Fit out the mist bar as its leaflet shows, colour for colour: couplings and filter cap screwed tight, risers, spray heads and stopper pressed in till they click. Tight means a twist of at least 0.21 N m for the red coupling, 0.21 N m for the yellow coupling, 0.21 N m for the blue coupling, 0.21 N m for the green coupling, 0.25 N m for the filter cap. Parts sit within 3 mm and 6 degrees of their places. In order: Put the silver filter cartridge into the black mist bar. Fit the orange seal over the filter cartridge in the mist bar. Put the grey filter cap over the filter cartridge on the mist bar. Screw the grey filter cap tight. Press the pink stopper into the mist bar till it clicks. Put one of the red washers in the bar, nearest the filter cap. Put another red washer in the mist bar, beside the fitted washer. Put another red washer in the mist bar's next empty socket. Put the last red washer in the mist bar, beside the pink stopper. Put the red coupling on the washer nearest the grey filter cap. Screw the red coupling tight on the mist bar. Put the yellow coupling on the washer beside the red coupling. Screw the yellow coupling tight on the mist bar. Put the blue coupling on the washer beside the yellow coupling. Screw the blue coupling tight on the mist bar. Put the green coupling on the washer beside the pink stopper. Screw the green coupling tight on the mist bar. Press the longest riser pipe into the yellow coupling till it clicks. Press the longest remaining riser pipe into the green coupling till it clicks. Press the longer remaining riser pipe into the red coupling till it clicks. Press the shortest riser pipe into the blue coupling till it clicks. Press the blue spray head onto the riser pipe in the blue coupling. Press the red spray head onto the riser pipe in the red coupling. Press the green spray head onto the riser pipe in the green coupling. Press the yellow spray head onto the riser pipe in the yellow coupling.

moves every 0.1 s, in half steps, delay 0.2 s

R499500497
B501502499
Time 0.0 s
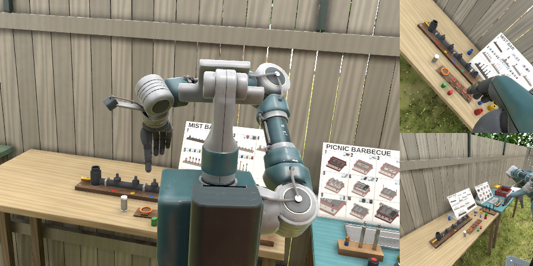C518 R471599498500600500497500600096t515488623i521606624m504606625r487607622l472604602e545549512

B504508497
B508516495
B512524492
B516532489
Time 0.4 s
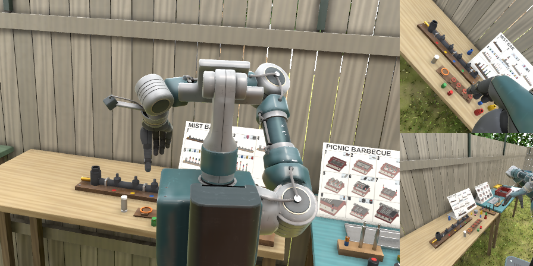C518 R471598498500600500497500600096t515488623i521606624m504606625r487607622l472604602e544549512

B520539487
B524545485
B527550483
B529555480
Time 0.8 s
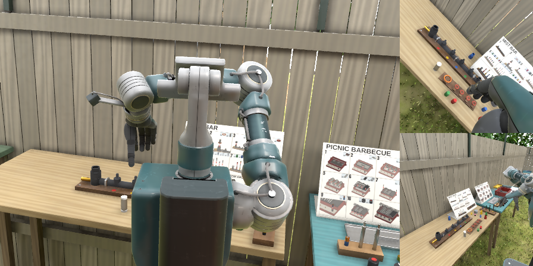C518 R458599506500600500500500600096t515488623i521606624m504606625r487607622l472604602e534550517

B531559479
B533562478
B534564478
B534565478
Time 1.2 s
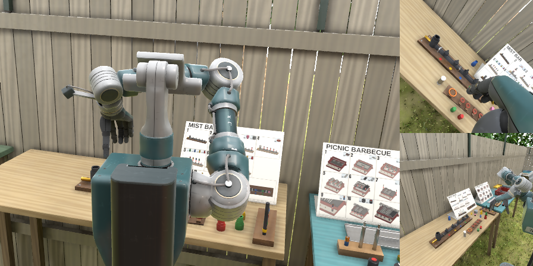C518 R439599521500600500506500600096t515488623i521606624m504606625r487607622l472604602e516550527

B534565478
B534564478
B533562478
B531560479
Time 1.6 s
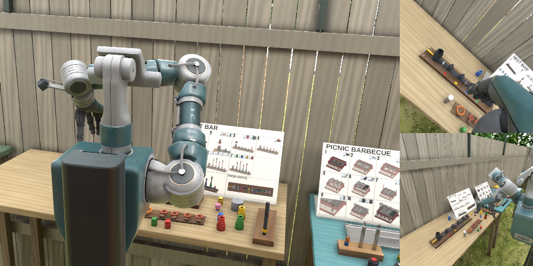C518 R417599540500600500512500599096t515488623i521606624m504606625r487607622l472604602e495549540

B529556481
B526551482
B523544484
B520538486
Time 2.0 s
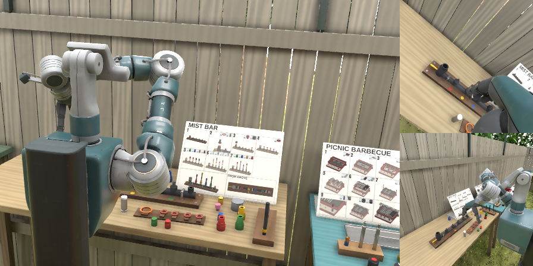C518 R399599557500600500518500598096t515488623i521606624m504606625r487607622l472604602e476549554

B517532489
B513525492
B509517495
B504508497
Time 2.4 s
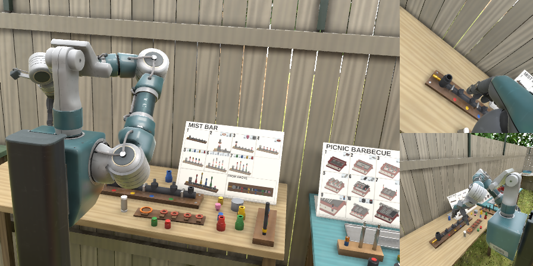C518 R388599569500600500522500598096t515488623i521606624m504606625r487607622l472604602e464549563

hold
hold
hold
hold
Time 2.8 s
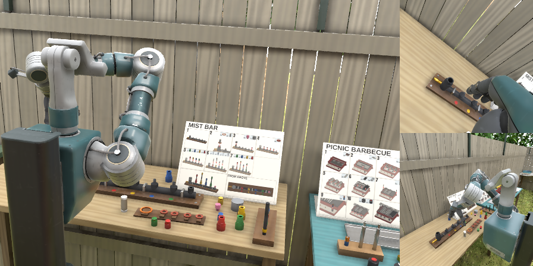C518 R386599571500600500523500597096t515488623i521606624m504606625r487607622l472604602e461549566

hold
hold
hold
hold
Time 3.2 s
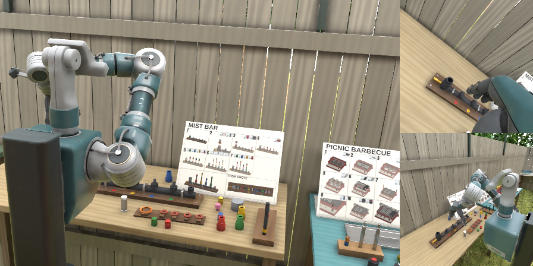C518 R387599571500600500523500597096t515488623i521606624m504606625r487607622l472604602e461549566

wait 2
R498502499e500494504
Re498488508
Re497482510
Re497482510
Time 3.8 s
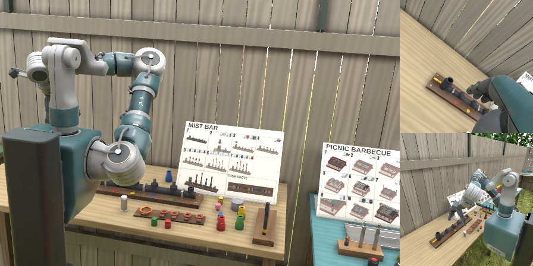C518 R387599571500600500523500597096t515488623i521606624m504606625r487607622l472604602e461549566

Re497478510
Re495476511
Re495474511
Re494474513
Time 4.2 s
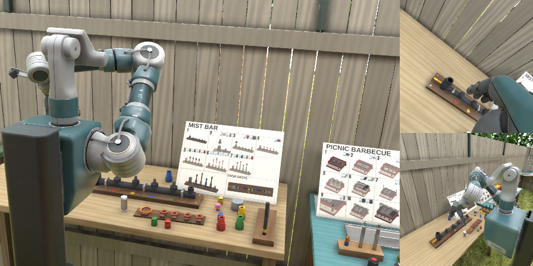C518 R387599571500600500523500597096t515488623i521606624m504606625r487607622l472604602e461545568

Re494474513
Re494474513
Re492474512
Re492474512
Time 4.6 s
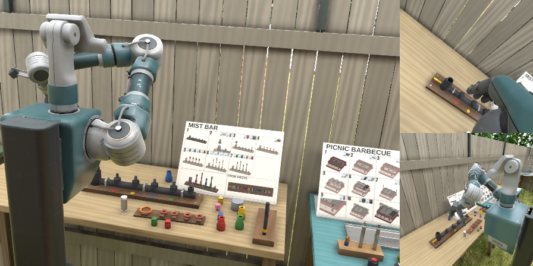C518 R387599571500600500523500597096t515488623i521606624m504606625r487607622l472604602e459539570

Re492474512
Re492474512
Re490474511
Re490478511
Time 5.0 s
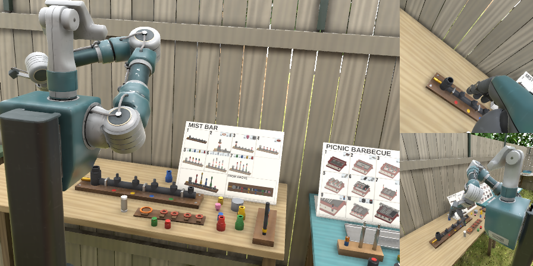C518 R387599571500600500523500597096t515488623i521606624m504606625r487607622l472604602e457534573

Re493482510
R499498497e495486506
Re498490504
hold
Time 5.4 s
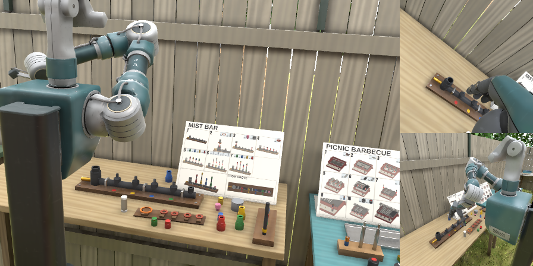C518 R387599571500600500523500597096t515488623i521606624m504606625r487607622l472604602e455529575

Re499496502
hold
hold
hold
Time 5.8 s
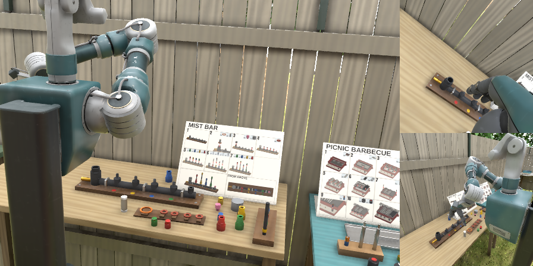C518 R387599571500600500523500597096t515488623i521606624m504606625r487607622l472604602e455527575

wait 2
Rr500498500
Ri501500500m501500500r500475500l501490505
Ri502500500m502500500r501445484l504460505
Rr502440459l507437484
Ri502500500r503460446l506447458
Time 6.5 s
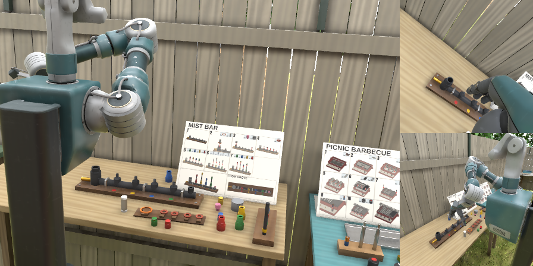C518 R387599571500600500523500597096t515488623i521606624m504606625r487601622l472603603e454527575

Rr501486460l503474456
Rr501498482l501496471
hold
Rt500503501i500494501m500497500r500500498l500500495
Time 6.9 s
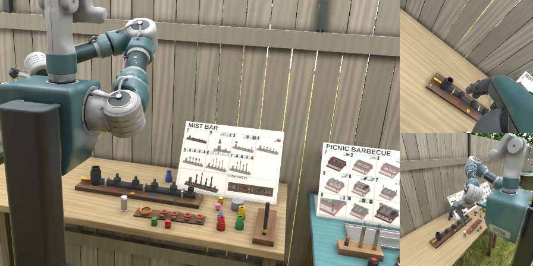C518 R387599571500600500523500597096t515488623i524605624m506606625r490540571l479538571e455527575

R504506500500496500500t500509501i500488501m500491500r500500499e508496497
R511514505500494500500t500511501i500486501m500488500e518494496
R521524511500490500500t500511500i500488500m500488500e530502499
R530534515500486500500t500511500i500496500m500488500
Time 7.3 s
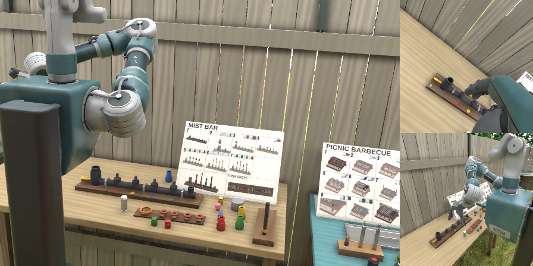C518 R387599571500600500522500598095t515491624i524599625m506603625r490540566l478539560e455527575

R539546520500480500500t500506500i500496500m500495500
R548554524500476500500t500507500i500497500m500495500
R554560527500472500500t500506500
R554564527500470500500t501519499i499492500m500491499r500501498l501501498
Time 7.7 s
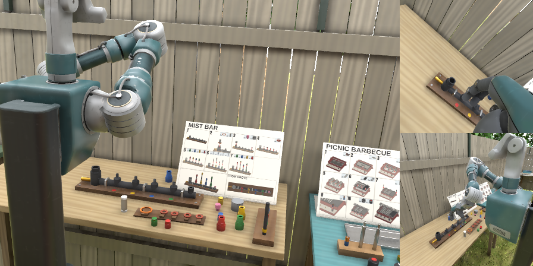C518 R393606575500600500512500599069t515504624i524589626m506588625r490540566l478539560e463529576

R555566528502472501500t500504500i500498500m500498500r500501500l501500500
R555566528502472501500t500497500i500501500r500500501e589544484
R555566528500472500500l500500501e588542477
R554566530500470500500i500502500e584544471
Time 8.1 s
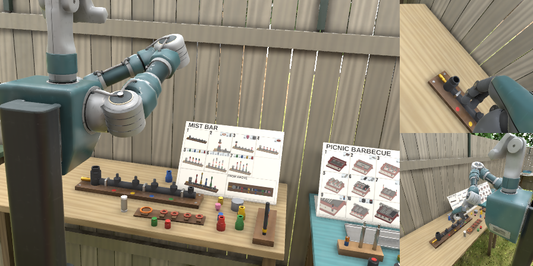C518 R404619581500600500491500600050t516517624i523582626m506582625r490541565l479539558e481539576

R553564529500470500500e582544465
R553560524503470499500e576538460
R552550513502470501500e570526455
R550540503500468500500e567518451
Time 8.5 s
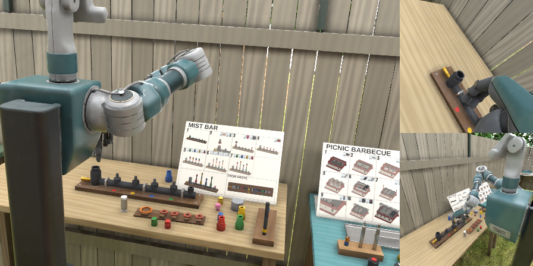C518 R416633588500600499470501596061t515509624i524585626m506585625r490540566l479539560e498548571

R549530496500466500500e565518446
R547526492500466500500e565522443
R546524489500466500500e558520442
R544524488500464500500e548512446
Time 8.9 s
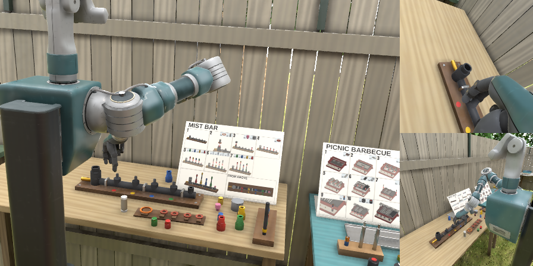C518 R427642589500600500449500586061t515509624i523585626m506585625r490540566l479539560e512552561

R545526487500464500500e536500451
R547524488500464500500e524486461
R547524488500464500500e511474474
R544522488500466500500e500466487
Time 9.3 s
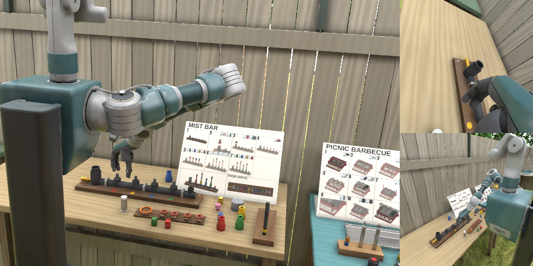C518 R437648587500600500429500570061t515509624i523585626m506585625r490540566l479539560e522555550

R537520489500472500500e502480487
R530516493501476498500e508500484
R526514493501478498500e513512482
R529516492501478498500e514518480
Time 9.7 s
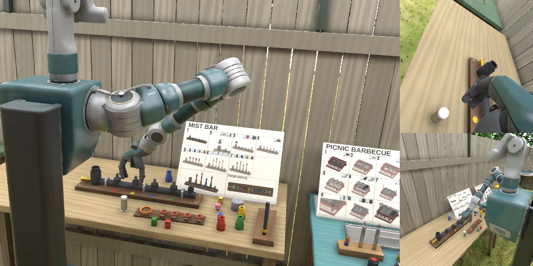C518 R447652585500600500414500552061t515509624i523585626m506585625r490540566l479539560e523551546

R527520491500476500500e522534473
R525524490500474500500e531560460
R523534489500476500500e531574460
R520546492500480500500e521574472
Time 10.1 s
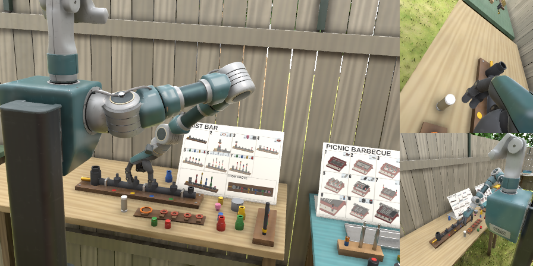C518 R453656584500600500407500538061t515509624i523585626m506585625r490540566l479539560e527554541

R509552496500488500500e509564491
R499550497500492500500
R496538498e502540496
R497526496e502534492
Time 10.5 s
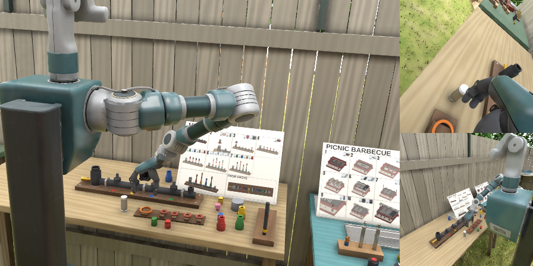C518 R458665583500600500403500525061t515509624i523585626m506585625r490540566l479539560e531568536

R499512497
hold
hold
hold
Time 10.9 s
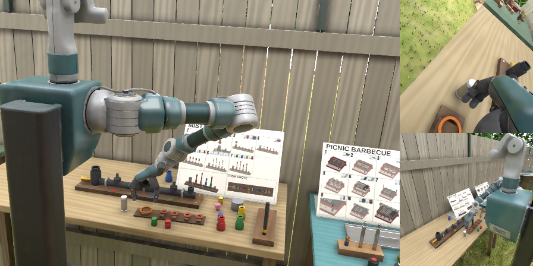C518 R458671583500600500403500523061t515509624i523585626m506585625r490540566l479539560e531575536

hold
hold
hold
R496498496
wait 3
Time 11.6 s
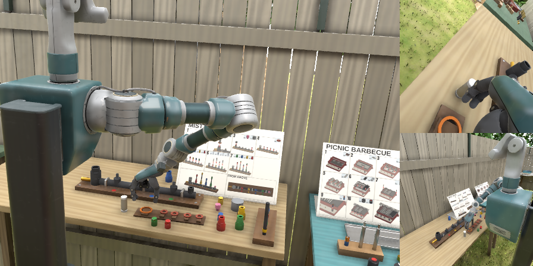C518 R458671583500600500403500523061t515509624i523585626m506585625r490540566l479539560e531575536

R498506499
R502516501e500520496
R504528502500498500500e499534493
R504536502e497536496
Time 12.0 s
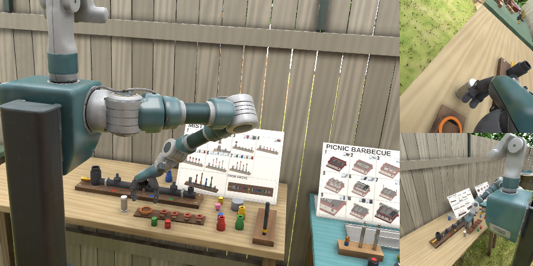C518 R458672583500600500403500523061t515509624i524585626m506585625r490540566l479539560e531575536

R501536498
R498530499501500498500
R496520498
R496512498
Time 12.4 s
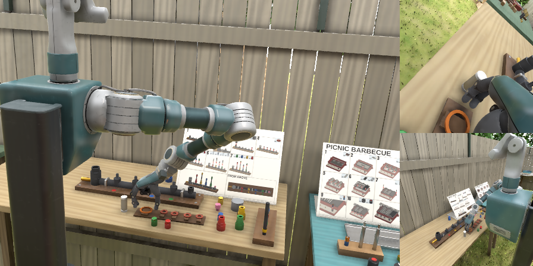C518 R459679583500600500402500522061t515509624i524585626m506585625r490540566l479539560e530581536

R497506496
hold
hold
hold
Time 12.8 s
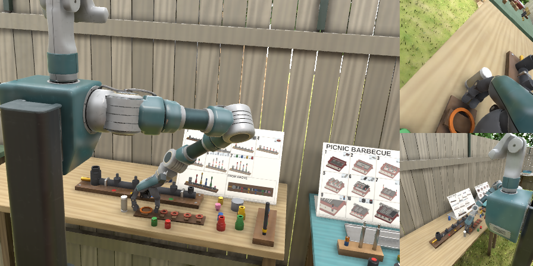C518 R459681583500600500402500522061t515509624i523585626m506585625r490540566l479539560e530583537

Rt500506500i500496500m500495500
hold
Ri500496500
Rt500504500i500495500m501495500
Rt500504500i500495500m501495500
Ri500495500m500495500
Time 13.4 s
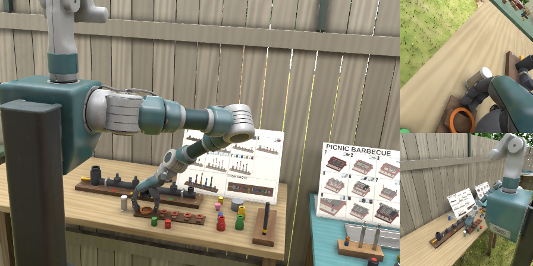C518 R459681583500600500402500522052t515514624i523582626m506581625r490540566l479539560e530583537

Rt500504500i500495500m500495500
Rt500504500i500495500m500495500
Ri500494500m500495500
Rt500499500i500494500m500500499
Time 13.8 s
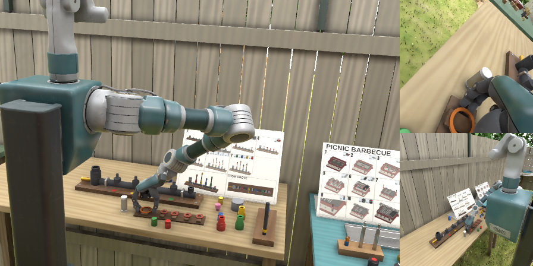C518 R459681583500600500402500522043t515517624i523576626m506575625r490540566l479539560e530583537

Rt500501500i500499500m500499500
Rt500507499i500498499m500497499r500500499l500500499
Rt500513498i500497499m500494499r500500497l500500497
Rt500511498m500495499l501500497
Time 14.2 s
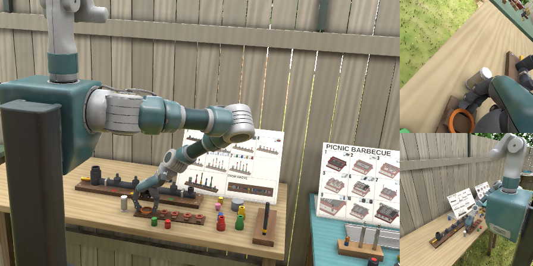C518 R459681583500600500402500522041t515517625i524572626m506573625r490540566l479539560e530583537

Ri499496499m500494498r500500497
R496494498t501510498i499495499r500500497l501501498
R496486498r500500497l501500498
R496474498t501511499r500500497l500500498
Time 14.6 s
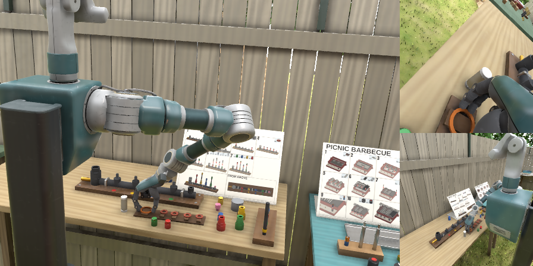C518 R459681583500600500402500522038t515519624i524572625m507573625r490540563l479539557e530583537

R496462498r500500497l500500498
R498446499l500500498
R498432499r500501497l500501498e513464479
R494426504t501512498l500501498e510462485
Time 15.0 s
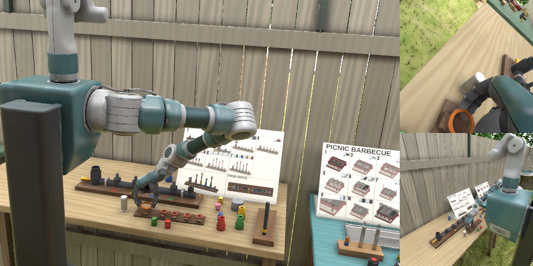C518 R459675583500600500402500522037t515519625i524571625m507572625r490540560l479540554e531580536

R484430510t500509498i500494499m500494499e504466497
R469444522t500507498i500495499m500495499r499501499l500501499
R452462538t499498502i501499501m500499502r500499509l500498508
R438480547t499498502i500499501m500499502
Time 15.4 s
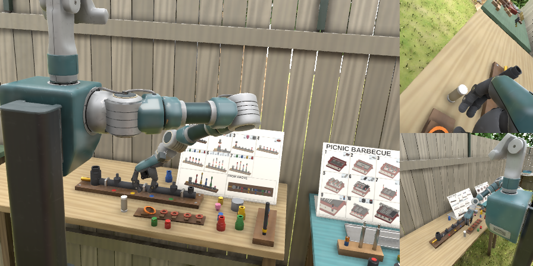C518 R457661584500600500403500522019t516531623i523565624m506565623r490541557l479541552e532573533

R433486553t499498502m500499502
R430488554t499503500i500496500m500496500e457496572
R430488554t500504500i500496500m500495500e452494572
R430488554t500504500i500496500m500495500e448496568
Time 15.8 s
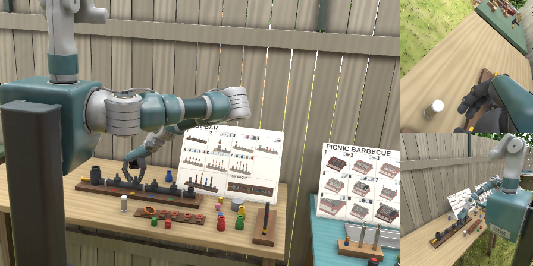C518 R445656595500600500402501522018t515530624i523563625m506563625r490540566l478539560e526571545

R430490554t500504500i500496500m500495500e448500563
R429490556t500504500i500496500m500495500e446504558
R429488556t500504500i500496500m500495500e443506554
R430488554t500504500i500496500m500495500e443508552
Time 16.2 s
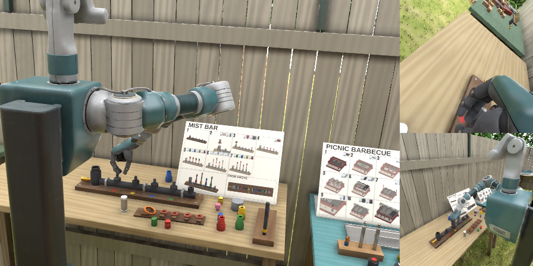C518 R431654607500600500402501522008t515535624i524559625m507557625r490540566l478539560e515569560

R432488555t500504500i500496500m500495500
R432488555t500504500i500496500
R435490554m500499500e437514540
R440494548t500505498i499498499m499497498r500501499l500500499e440514535
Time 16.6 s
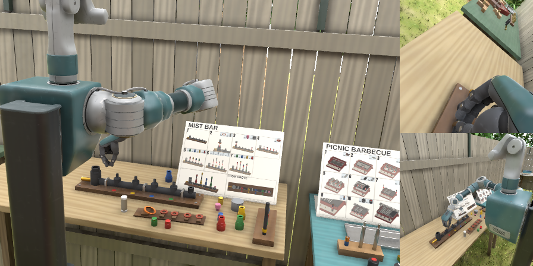C518 R417652619500600499402500522000t515540624i524554625m507551625r490540566l478539560e503571571

R446500540t501510496i499495498m499495497r500500497l501500498e446514527
R458512530t501513495i499494498m499493497l501501497e453520521
R468522524r500500497
R477532515r500500497l501500497
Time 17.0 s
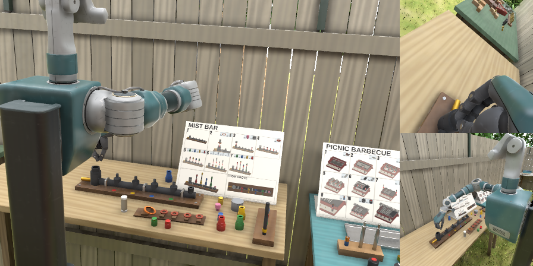C518 R405651629500600500402500522000t515543623i523552625m506550625r490540565l479539558e490573578

R482524513r500500497l500500498
R486522506r500500497l500500498
R489516504m500495497r500500497l500500498
R493510501l500501498
